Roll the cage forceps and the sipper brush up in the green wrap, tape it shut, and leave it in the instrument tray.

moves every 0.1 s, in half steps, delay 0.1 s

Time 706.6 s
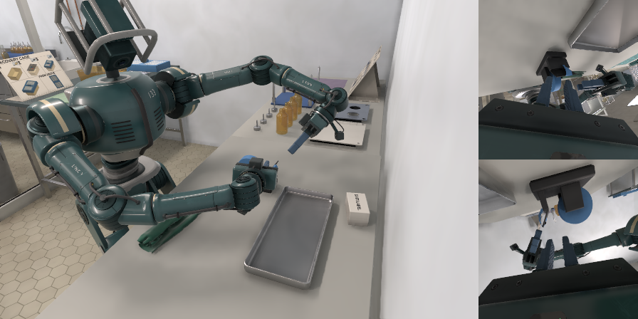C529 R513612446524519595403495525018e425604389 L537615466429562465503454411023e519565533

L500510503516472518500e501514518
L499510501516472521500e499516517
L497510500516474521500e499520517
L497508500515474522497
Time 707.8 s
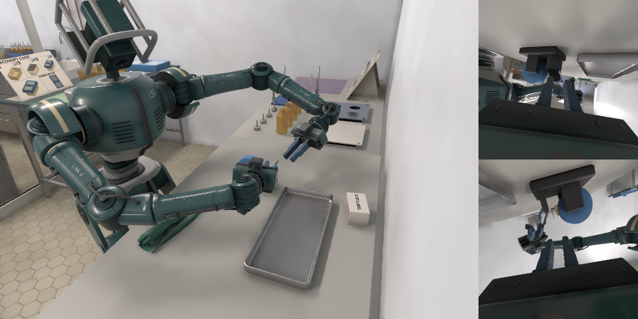C529 R513612446524519595403495525018e425605389 L534621466430544444562500422020e519572543

L497508497516476523495e498516521
L494506497516476526500e496516522
L493506495516476526500e496506517
L492506494516476526500
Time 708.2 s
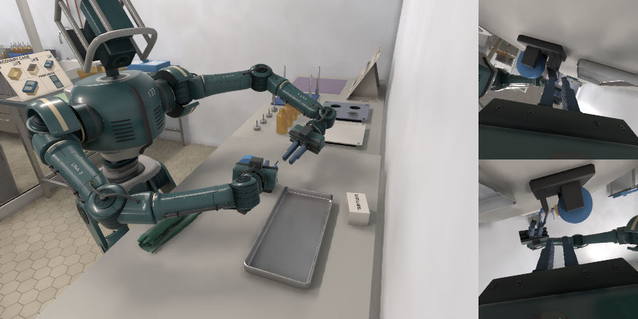C529 R513612446524519595403495525018e425605389 L533623465433539437573521435015e518574547

L493502493516478526500
L493504493514478528500e496512517
L493506493516478526503e495516521
L494504497510486517500
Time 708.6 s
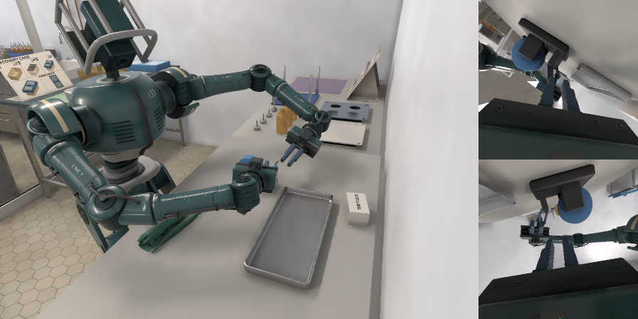C529 R513612446524519595403495525018e425605389 L532623464436533430576542451017e517576551

L499500499503496506497
hold
hold
L501500501500500500500
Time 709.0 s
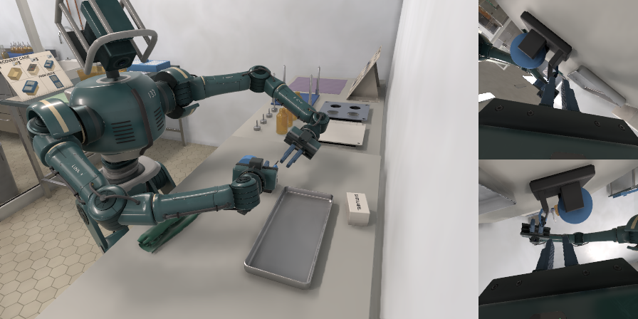C529 R513612446524519595403495525018e425605389 L531623464437532430576545453014e517577551

hold
L500500500
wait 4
L499498501
hold
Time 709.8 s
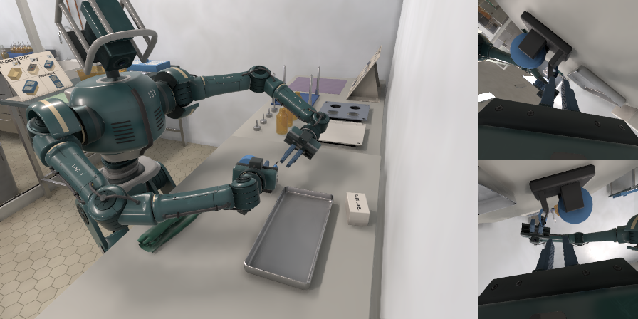C529 R513612446524519595403495525018e425605389 L531623464437532430576545453014e517577551

hold
hold
L496504496
L492506491
L489508485
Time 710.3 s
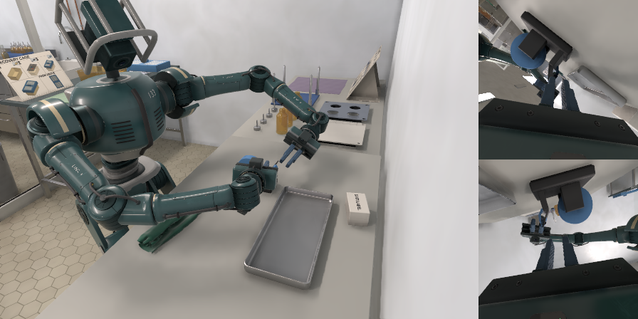C529 R513612446524519595403495525018e425605389 L531624463437533430576545453014e517577551

L489506485
L488506487
L489506488
L489508488
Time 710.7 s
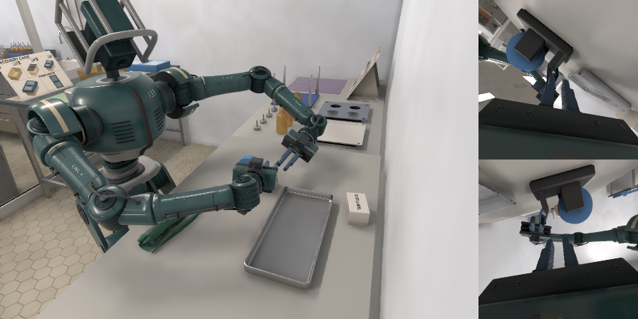C529 R513612446524519595403495525018e425605389 L528625460437532430576545453014e517577550

L489506488
L493504493
hold
hold
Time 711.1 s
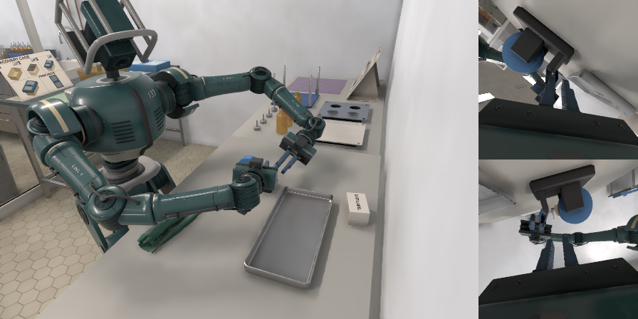C529 R513612446524519595403495525018e425605389 L527626459437532430576545453014e517577550

hold
L497500497
L495502494
L495502491
L496502493
L495502494
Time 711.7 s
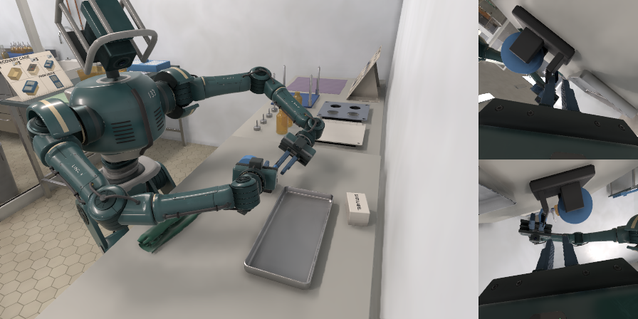C529 R513612446524519595403495525018e425605389 L526626457437532430576545453014e518578549

L495502494
L493504493
L491504490
hold
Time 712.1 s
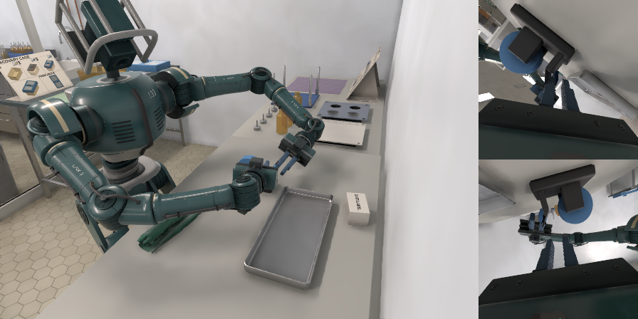C529 R513612446524519595403495525018e425605389 L526626457437532429576545453014e518578549

hold
hold
L495504494
L499504496
L502504496
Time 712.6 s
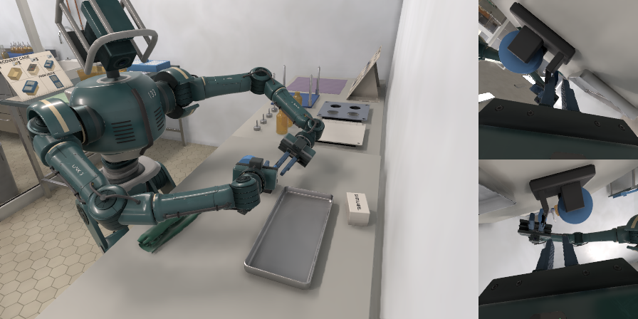C529 R513612446524519595403495525018e425605389 L526626457437532429576545453014e518578548

L506504497
L504504496
hold
L499500499
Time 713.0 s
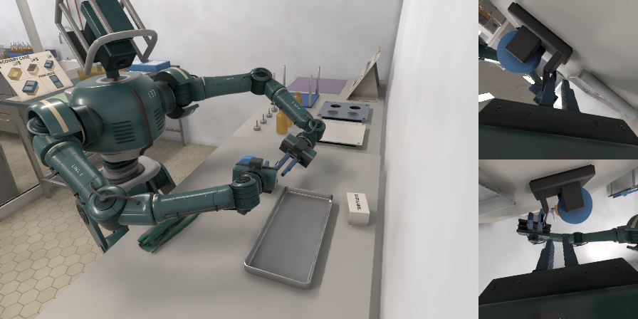C529 R513612446524519595403495525018e425605389 L526627456437532430576545453014e518578548

L499500499
L499502499
hold
L499500499
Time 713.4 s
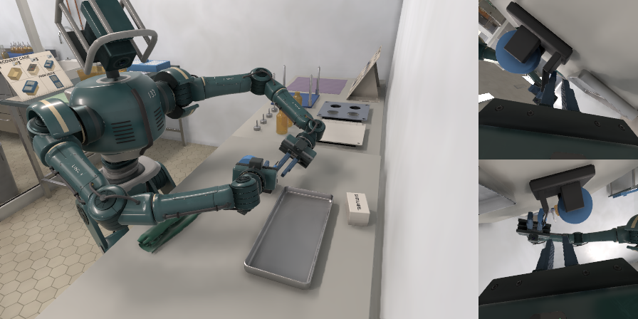C529 R513612446524519595403495525018e425605389 L526627456437532430576545453014e518578548

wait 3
L500500500500500500496
hold
L500500500500500500497
hold
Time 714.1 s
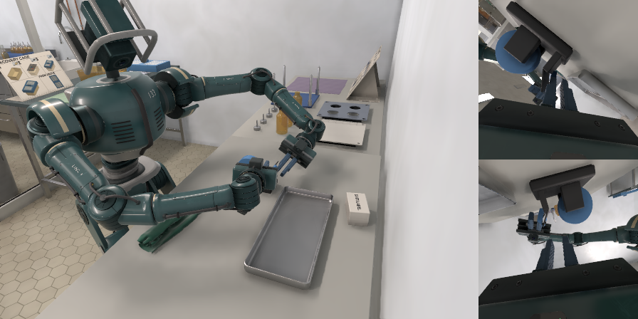C529 R513612446524519595403495525018e425605389 L526627456437532430576545453006e518578548

L497498500
L496498501
L496498501500500500497
L497500503
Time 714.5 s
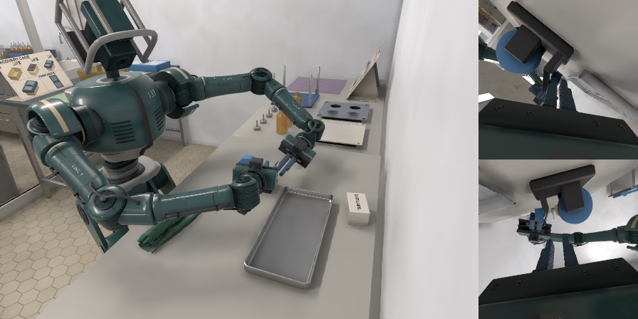C529 R513612446524519595403495525018e425605389 L526627456437532430576545453002e518578548

hold
L499500501
hold
hold
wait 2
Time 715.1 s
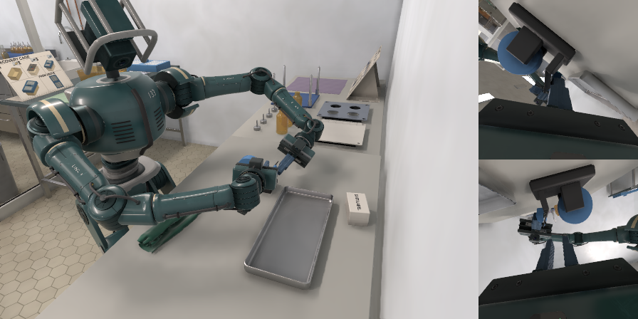C529 R513612446524519595403495525018e425605389 L525627456437532430576545453000e518578549

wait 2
L501500499496500493500
L504498499491502487500
L504498499488502484500
L504498499488502484500
L501498499489502485500
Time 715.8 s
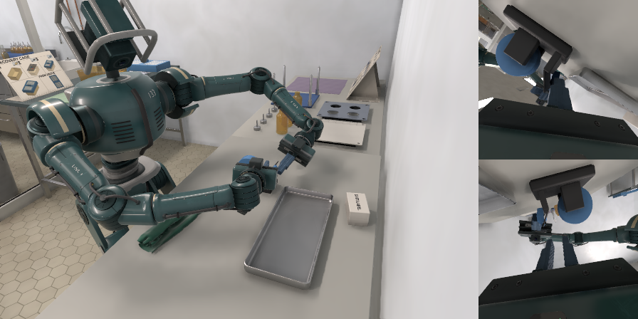C529 R513612446524519595403495525018e425605389 L526627456439534428579535450000e517578550

L503498497489502485500
L503498497488502484500
L504498499490502483500
L504498499490500483500
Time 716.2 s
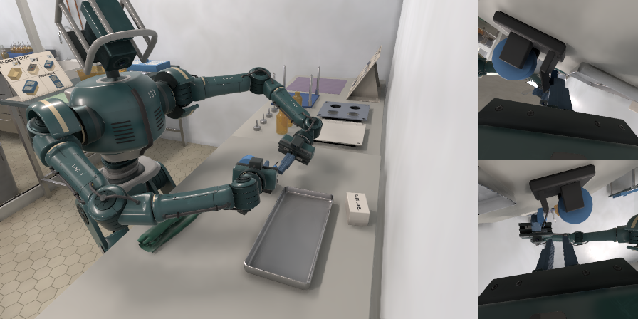C529 R513612446524519595403495525018e425605389 L527626455442534426581522446000e517578552

L504496499490500483500
L501496499490502483500
L503498497490502483500
L501500499493500490500
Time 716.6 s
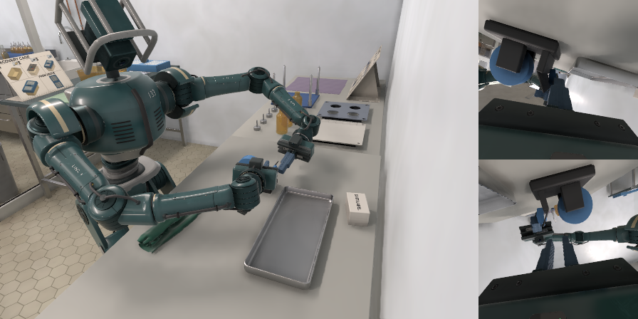C529 R513612446524519595403495525018e425605389 L527625455446536424583505444000e516578554

hold
hold
hold
L503498503501510504506e507494480
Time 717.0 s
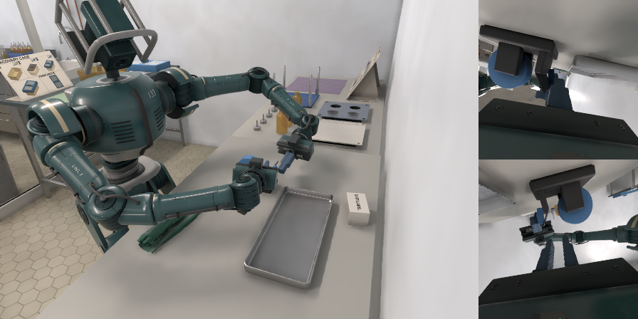C529 R513612446524519595403495525018e425605389 L528625455447536423583503444000e516579554

L505496506502518509508
L508496509505522512500
L508498509507522510503
L504498504505520506500
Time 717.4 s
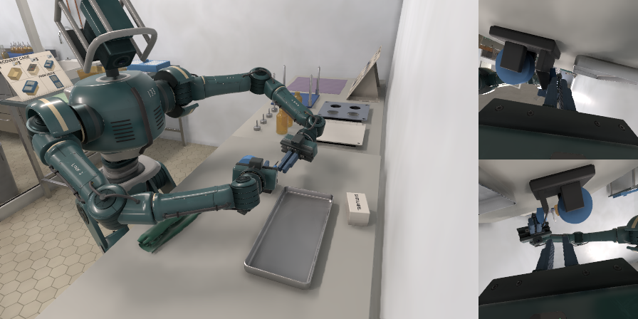C529 R513612446524519595403495525018e425604389 L529625456436534431575510435008e518578546

L499502501504520504500
L497502500504518504500
L496502498505518506503
L496502498504516504500
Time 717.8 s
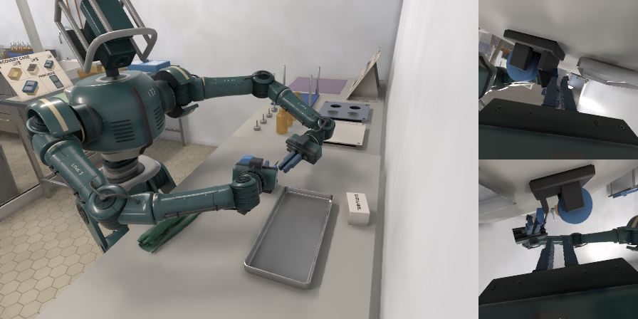C529 R513612446524519595403495525018e425604389 L529625457426534442565514426011e520580537

L496502498504516504500
L496502498504518504500
L496502498504516504500
L497500500503510503500
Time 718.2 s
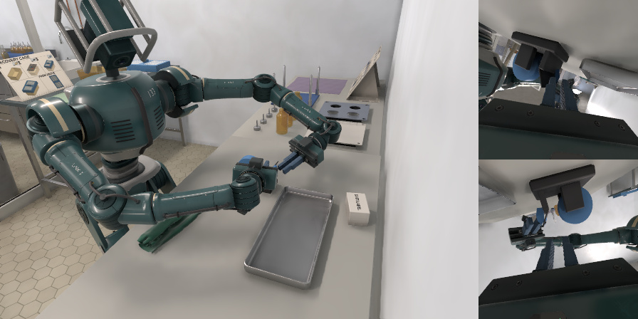C529 R513612446524519595403495525018e425604389 L528625457418533453555519419011e521581529

L500500500501504501505
hold
hold
L500500500500500500497
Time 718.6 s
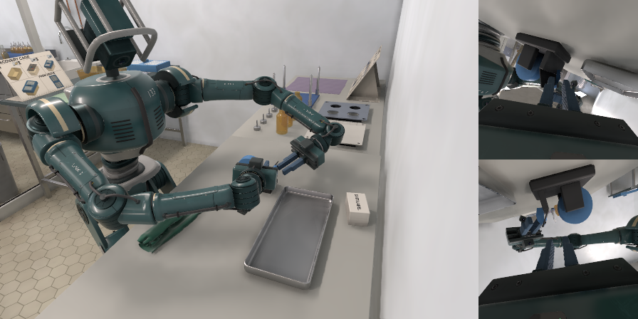C529 R513612446524519595403495525018e425604389 L528625456417532455552520417016e521582528

hold
hold
hold
L496502498
L493504498500500500497
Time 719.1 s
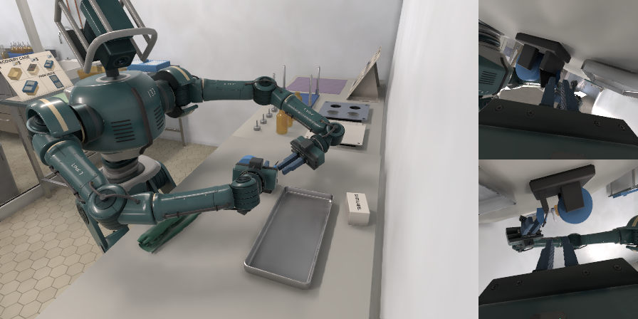C529 R513612446524519595403495525018e425604389 L528625456416532455552520417013e521582528

L492504497500500500506
L490504495
L492504494
L492504494
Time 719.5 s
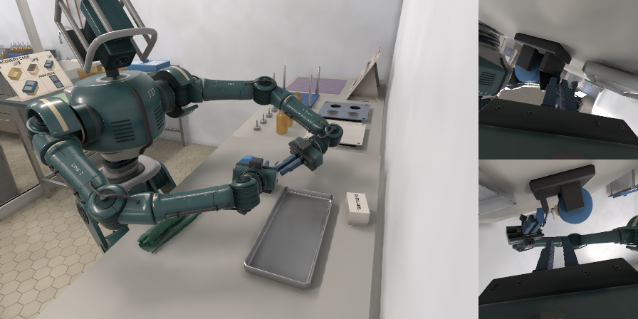C529 R513612446524519595403495525018e425604389 L526626456417532455552520417009e521582528

L490504495
L490504495
L493504495
L493504495
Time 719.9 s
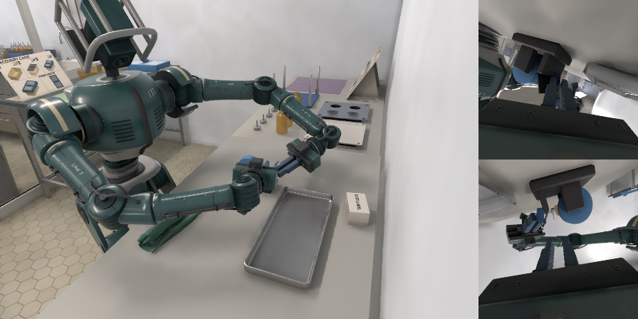C529 R513612446524519595403495525018e425604389 L524627455416532455552520417009e521582529

L494502497
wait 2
L497500500
L496502498
L494502497
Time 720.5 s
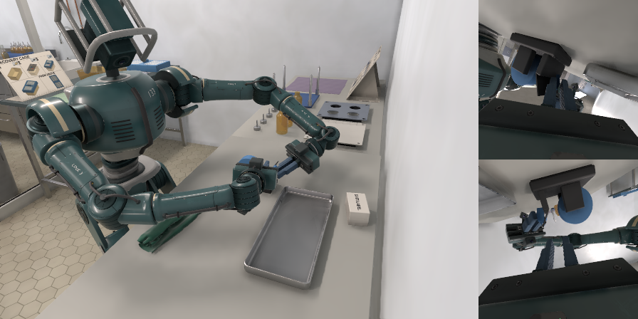C529 R513612446524519595403495525018e425604389 L523627454417532455552520417009e521582529

L494502497500500500503
L496500498500500500503
L494500500500500500497
hold
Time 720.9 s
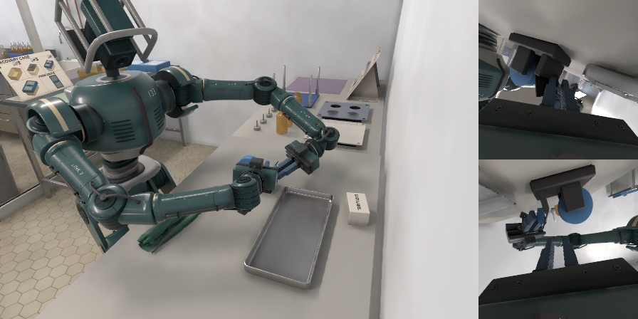C529 R513612446524519595403495525018e425604389 L523628454417532455552520417007e521582529

hold
hold
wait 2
L500500500500500500497
hold
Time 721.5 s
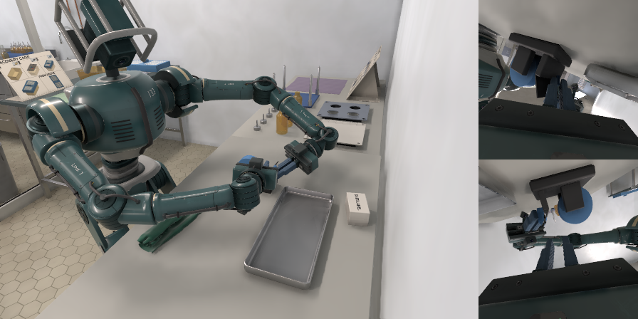C529 R513612446524519595403495525018e425604389 L522628454417532455553520417006e521582529

hold
hold
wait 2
L503500500496498496500
L506498500491494490500
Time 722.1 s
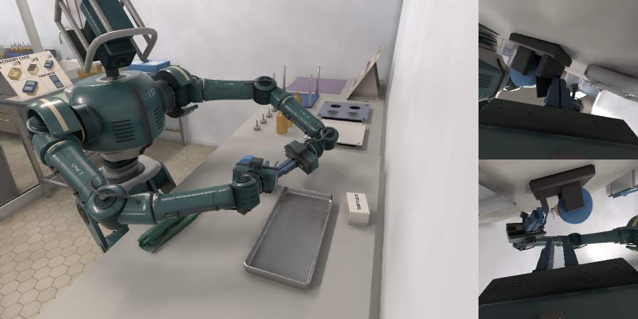C529 R513612446524519595403495525018e425604389 L523628454418533454554517417001e521582530

L508498500488492489500
L508498500488492489500
L510500502489494488500
L511498503488494487500
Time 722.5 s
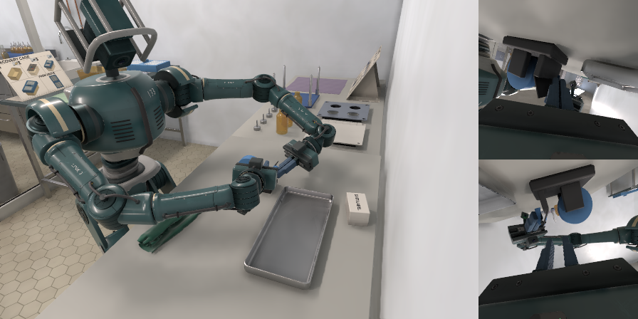C529 R513612446524519595403495525018e425604389 L524627453422535448558507419001e520581535

L511500503487494485500
L508500503485494484500
L510498502484494482500e496488528
L510498502485494481500
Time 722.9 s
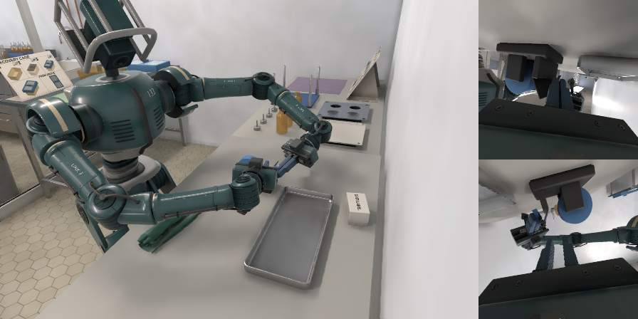C529 R513612446524519595403495525018e425604389 L525627454429538441561492421001e520580540

L510500502485494481500
L510500505485494481500
L510500505484494479500
L511498503484492479500
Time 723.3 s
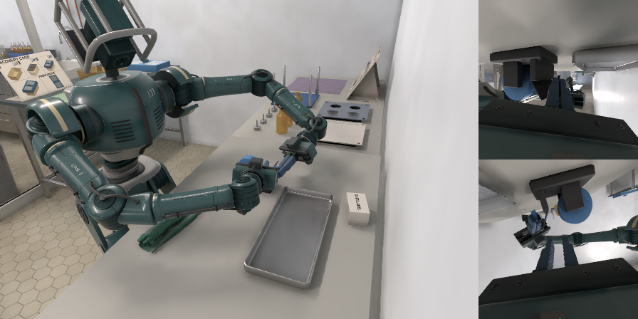C529 R513612446524519595403495525018e425604389 L526627453436541434562475425001e518579546

L511496503484492482500
L511498503484494482500
L511498503485496481500
L510496502485496481500
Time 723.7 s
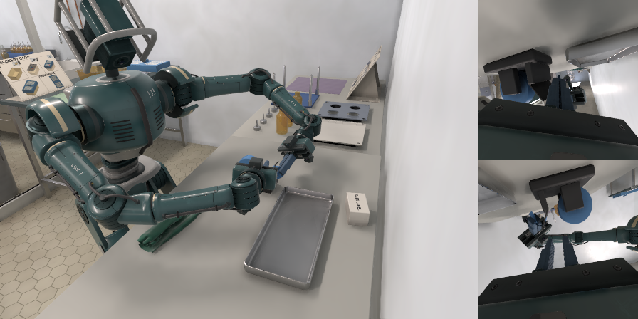C529 R513612446524519595403495525018e425604389 L527626453445541427560459431001e517579552

L508496503485496481500
L510498505484496479500
L510498505484496479500
L508496503485496481500
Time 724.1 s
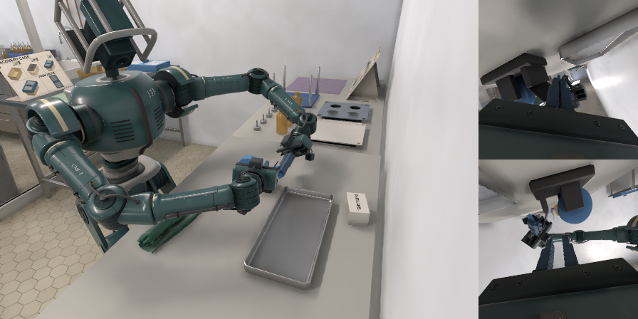C529 R513612446524519595403495525018e425604389 L528625453453540421554442439001e515580556

L508496503485496481500
L507496502485496481500
L507496505484496482500
L507496505484496482500
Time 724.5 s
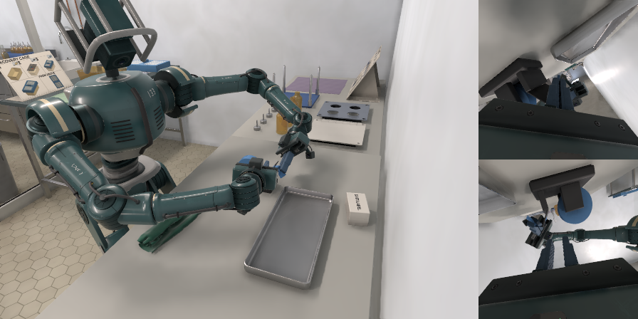C529 R513612446524519595403495525018e425604389 L528624453460537416547430447001e513581560

L508496503485498481500
L508496503484498479500
L508494503485496478500
L507494505486496475500
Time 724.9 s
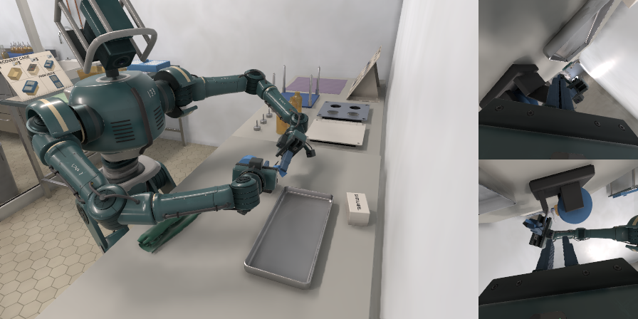C529 R513612446524519595403495525018e425604389 L529624453466534412538420454001e512582563

L506494503486498475500
L506496503486498475500
L507496505486498475500
L506494503486498475500
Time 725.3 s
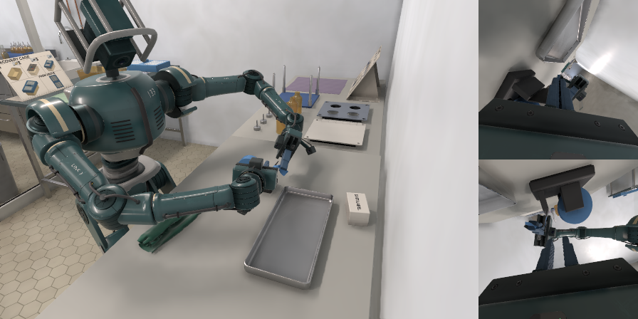C529 R513612446524519595403495525018e425604389 L530622453473530408521409464001e510584566

L506494503484498477500
L504494504483498475500
L504492504484498474500
L504492504486498475500
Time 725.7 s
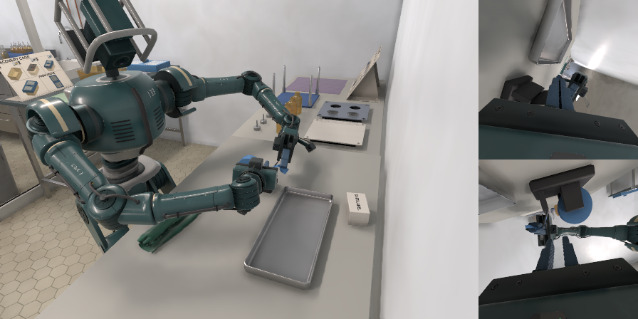C529 R513612446524519595403495525018e425604389 L530621453479524405507404474001e508585569

L506494503486498475500
L506496503487498477500
L506496503491498484500
L504498504
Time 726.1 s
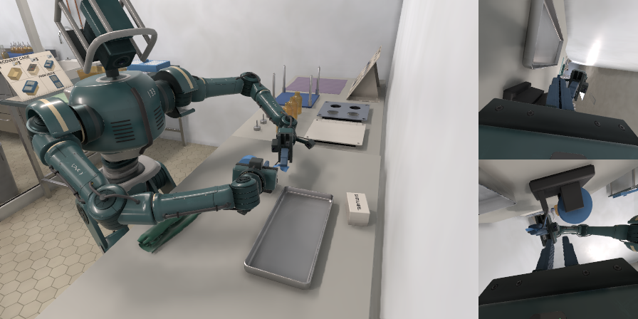C529 R513612446524519595403495525018e425604389 L530620453483519403492402482001e507587570

hold
hold
R499500496 L504498504495500491500
R496500493 L504496504492502483500
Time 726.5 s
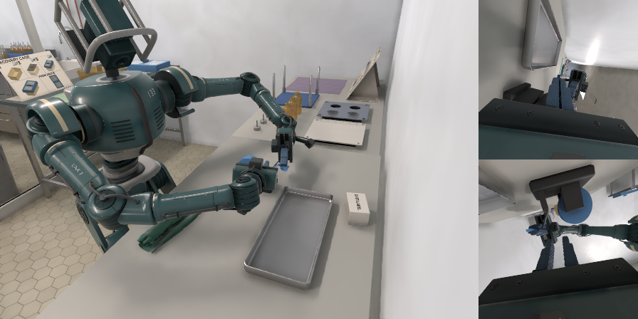C529 R513612446524519595403495525018e425604389 L530620453483518403490402483001e507587571

R496502490 L501494504491502476500
R498502491 L501492504491502476500
R498502491 L503492506490502477500
R495500491 L504494504490502477500
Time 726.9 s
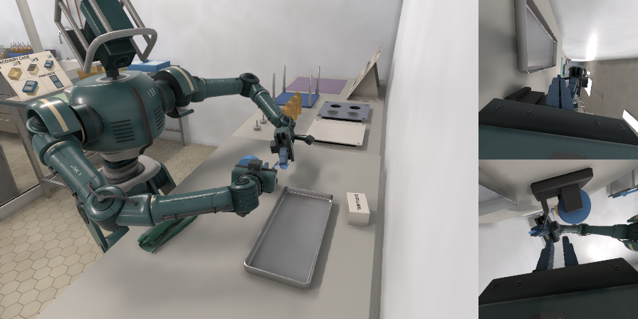C529 R512612443524519595403495525018e424604389 L530618453484514402471405491001e506588571

R495502491 L504492504490502477500
R496502493 L503492503491502476500
R498502491 L503492503490502477500
R496502490 L504492504488502475500e500498503
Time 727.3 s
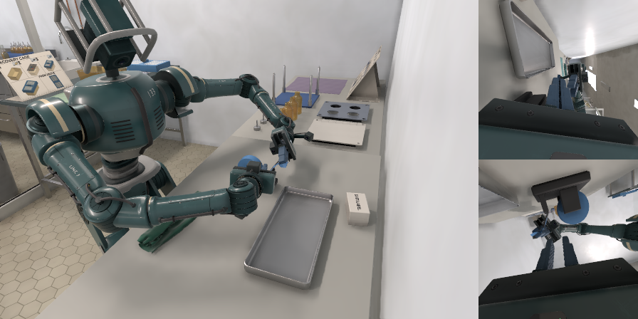C529 R511612442524519595403495525018e423605388 L529617453485511402458409497001e506589572

R496502490 L504492504488502475500
R498502491 L501490504491502476500
R499500496 L501490504491502476500
L501490504491502476500
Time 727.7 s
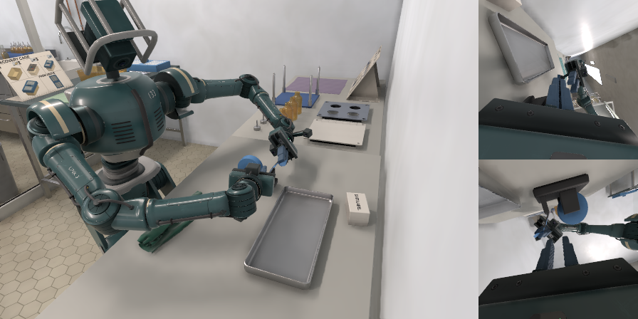C529 R511613440524519595403495525018e423605387 L529616453485507401443418503001e506589572

L500490503491502478500
L498490504491502478500
L498490504491502478500
L498490504491504476500
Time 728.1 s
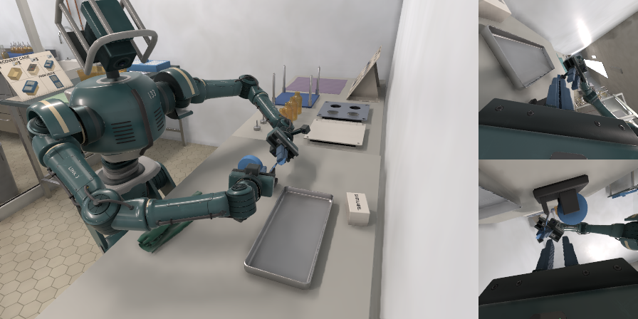C529 R511613440524519595403495525018e423605387 L528615454484504401429430509001e505590573

L498488504491504476500
L500488503491502476500
L500488503491502478500
L497486503491502478500
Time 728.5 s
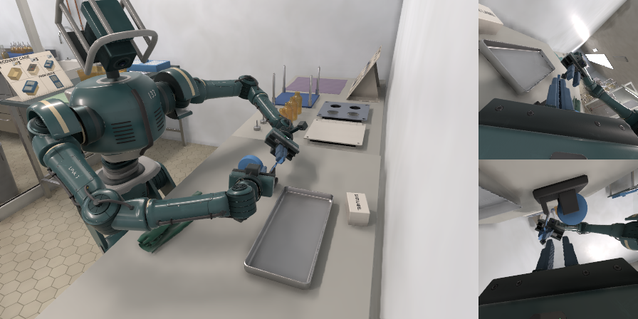C529 R511613440524519595403495525018e423605387 L527614454482503402420441513001e505590573

L497486503490502477500
L496486501490504477500
L496486501490506477500
L496488501490506477500
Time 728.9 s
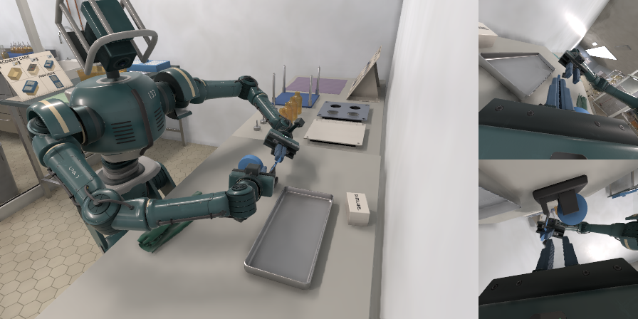C529 R511613440524519595403495525018e423605387 L526613455480500402412456518001e505591573

L496490501490506477500
L496492501491506476500
L496492501491506476500
L494492503490506477500
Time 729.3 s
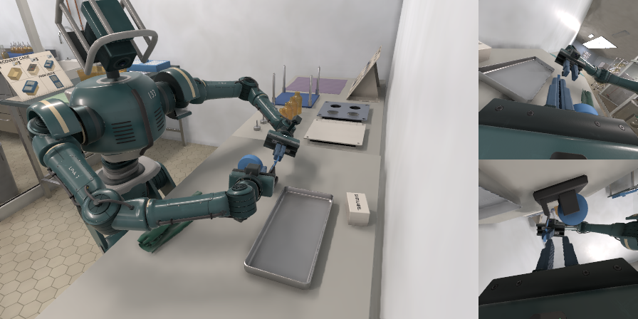C529 R511613440524519595403495525018e423605387 L525613455476498403407473524001e505592573

L494494503490506477500
L494492503490506477500
L494492503491506478500
L494492503492506480500
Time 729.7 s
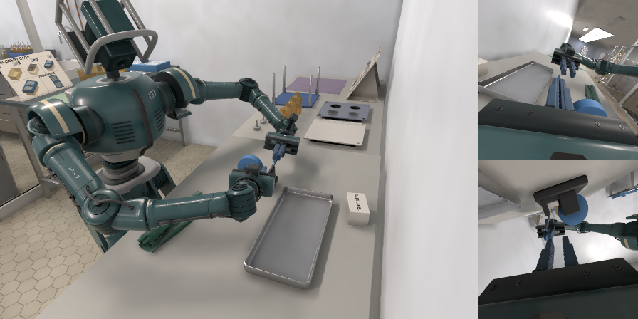C529 R511613440524519595403495525018e423605387 L524612456471497404405490529001e505593572

L496494501495504486500
L499496501
hold
hold
hold
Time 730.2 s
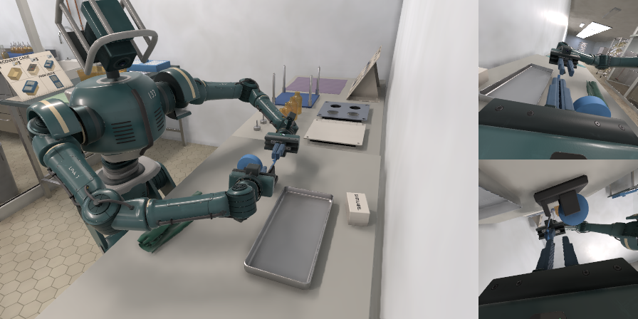C529 R511613440524519595403495525018e423605387 L524612456469497405405496531001e505593572

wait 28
L496494501495502494500
L494494503491504490500
L494494503488506487500
L494494503488506487500
